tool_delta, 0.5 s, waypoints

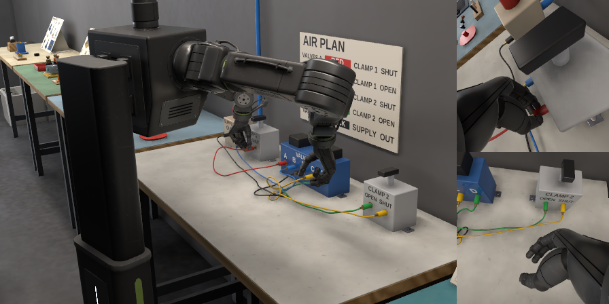R 177 537 1376, -61 75 27, 78 62 5, 24, tips 13 21 105, 20 58 106, 6 58 105, -8 34 56, -18 33 50. L 39 636 1939, 27 93 -27, 52 -37 -77, 7, tips 13 -31 104, 19 -52 105, 6 -50 105, -8 -36 47, -18 -35 43. Base. Camera 688, -1 32 95, 100 5 0

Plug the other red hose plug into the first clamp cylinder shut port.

R500500500500500500501t500500500i500500500m500500500r500500500l500500499 L510503501500500500493t502488495i499508498m500505498r500500500l500500500 B500500500
